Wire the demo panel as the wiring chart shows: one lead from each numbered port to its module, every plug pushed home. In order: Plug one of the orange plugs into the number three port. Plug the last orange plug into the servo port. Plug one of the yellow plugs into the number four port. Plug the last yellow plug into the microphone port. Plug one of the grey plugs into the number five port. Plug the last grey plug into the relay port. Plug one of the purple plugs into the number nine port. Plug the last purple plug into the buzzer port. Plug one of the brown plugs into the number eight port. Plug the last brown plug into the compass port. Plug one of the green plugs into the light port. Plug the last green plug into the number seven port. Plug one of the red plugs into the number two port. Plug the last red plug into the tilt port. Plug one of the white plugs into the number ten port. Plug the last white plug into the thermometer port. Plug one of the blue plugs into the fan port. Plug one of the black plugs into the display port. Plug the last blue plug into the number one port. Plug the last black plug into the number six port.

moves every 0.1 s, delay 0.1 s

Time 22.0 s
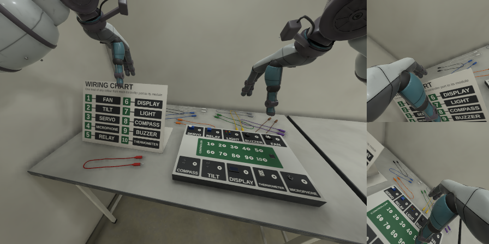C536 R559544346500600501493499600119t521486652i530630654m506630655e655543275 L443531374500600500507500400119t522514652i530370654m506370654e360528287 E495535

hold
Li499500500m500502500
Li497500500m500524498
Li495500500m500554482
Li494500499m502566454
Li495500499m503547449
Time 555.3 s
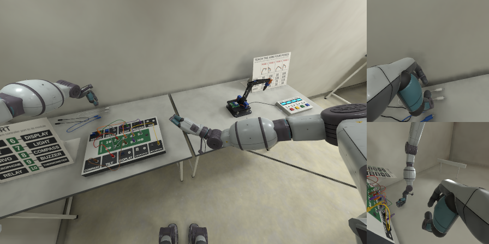C551 R483634362430534564448416487006t524539633i526577635m509554593e627575308 L336659428514599509554500416009t524463633i526421635m509446593e349559293 E500551

L500522500
L500512499
L500503500
hold
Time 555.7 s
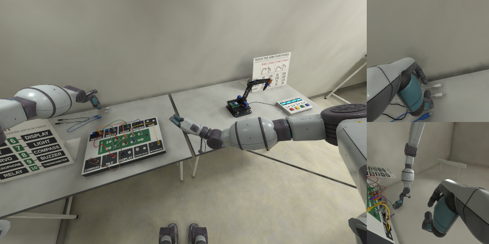C551 R483634362430533564448416487006t524539633i526577635m509554593e627575309 L335667429513599508555500417009t524463633i526421635m509446593e354564298 E500551

hold
L500501500
hold
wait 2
L503517501t500501500i499499500
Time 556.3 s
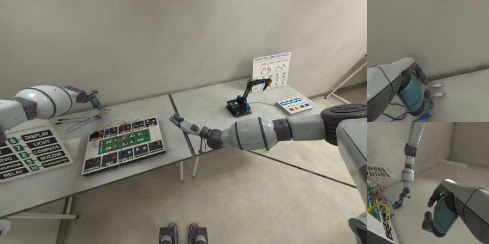C551 R483634362430533563448416487006t524539633i526577635m509554593e627575309 L335667429513599509555500417009t524463633i526421635m509446593e354565298 E500551

L507533503t500504500i499496500
L508541503500499499500
L506533504t500502500
L503523503
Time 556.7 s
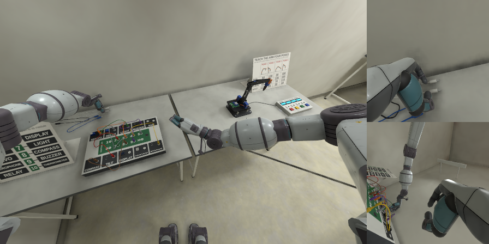C551 R483635362430534563448416487006t524539633i526577635m509554593e627575309 L338678429513599508555499417014t524466633i526418635m509446593e359572301 E500551

L502517501
L501509501
L500505500
hold
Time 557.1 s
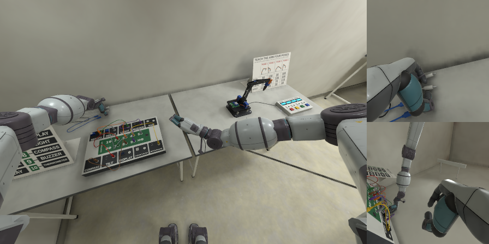C551 R483634362430533563448416487006t524539633i526577635m509554593e627575309 L339685430514599509556500417014t524466633i526417635m509446593e363577304 E500551

hold
hold
Lt500499500i500502500
L501502501t500495500i500505500
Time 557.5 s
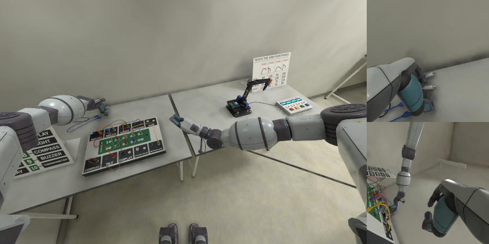C551 R483634362430533563448416487006t524539633i526577635m509554593e627575309 L338685430513599509556500417014t524466633i526417635m509446593e363577304 E500551

hold
Li500505500
Li500505500
hold
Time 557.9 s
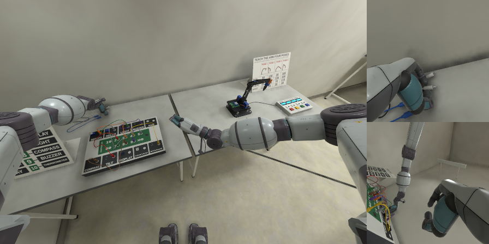C551 R483634362430533563448416487006t524539633i526577635m509554593e627575309 L338685431513599509556500417007t524461633i526423635m509446593e364577304 E500551

Lt500499500i500505500
Lt500498500i500505500
Lt500497500
Lt500496501i500505501
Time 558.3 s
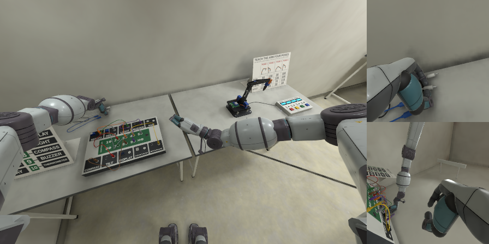C551 R483634362430533563448416487006t524539633i526577635m509554593e627575309 L338685431513599509556500417002t524460633i527429635m509446593e364577304 E500551

Lt500501500i500500501
Lt501497499i501504498m500500498
Lt501492496i502508495m500501496
Lt501489496i502511495
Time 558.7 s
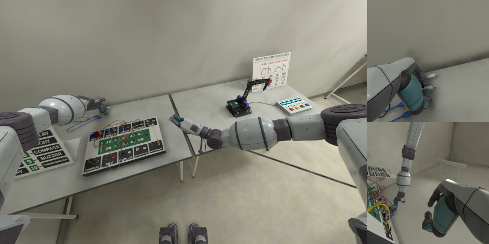C551 R483634362430533563448416487006t524539633i526577635m509554593e627575309 L338685431513599509556500417000t524458633i527431635m509446592e364577304 E500551

Lm500500496
Lm500500496
Lm500500496
Lm500500496
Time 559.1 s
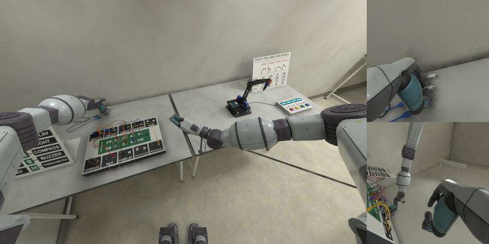C551 R483634362430533563448416487006t524539633i526577635m509554593e627575309 L339685431513599509556500417000t524457633i528432635m509446586e364577304 E500551

Lt502489496i502510495m500500496
L500501499
L500497499t501489496m500500497e497494501
L500492500
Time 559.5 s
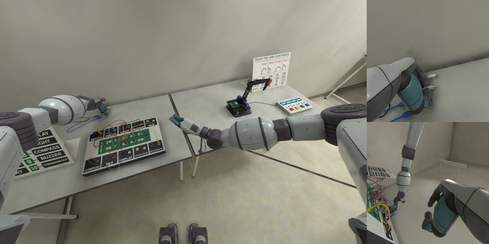C551 R483634362430533563448416487006t524539633i526577635m509554593e627575309 L339685430513599509556500417000t524457633i528432635m509446582e363577304 E500551

L500485501m500499498
L500481500t501491496i501509495
L499478499t501495498i500506497m500498498
L500478499t501496498i500505498
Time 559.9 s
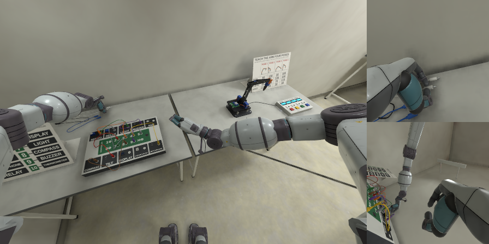C551 R483634362430533563448416487006t524539633i526577635m509554593e627575308 L339679430513599509556500417000t524457633i528432635m509445580e361573303 E500551

L500484499
L500492500
L501497501i501505497
hold
